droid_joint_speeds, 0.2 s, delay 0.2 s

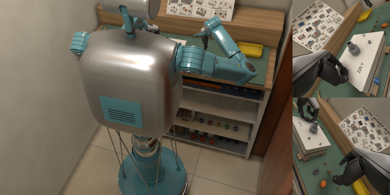R joints 42 44 -36 115 44 -79 25, 499 -216 979, 0 0 -100, 94 34 0, 25, tips 15 19 124, 16 75 126, 6 44 74. L joints 36 9 -24 98 22 -84 1, 536 96 930, 0 0 -100, -88 47 0, 12, tips 14 -29 124, 16 -68 125, 6 -45 64. Torso joints 350. Base. Camera -765 -413 1984, 60 29 -74, 32 -94 -10

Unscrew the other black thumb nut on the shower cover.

[0.00, 0.00, 0.00, 0.00, 0.00, 0.00, 0.00, 0.74, 0.000, 0.000, 0.000, 0.000, 0.000, 0.000, 0.000, 0.000, 0.000, -0.05, -0.16, -0.06, 0.05, -0.54, -0.15, 0.52, 1.00, 0.000, -0.011, -0.001, -0.001, 0.012, 0.000, 0.000, 0.000, -0.007, 0.000, 0.000, 0.000, 0.00]
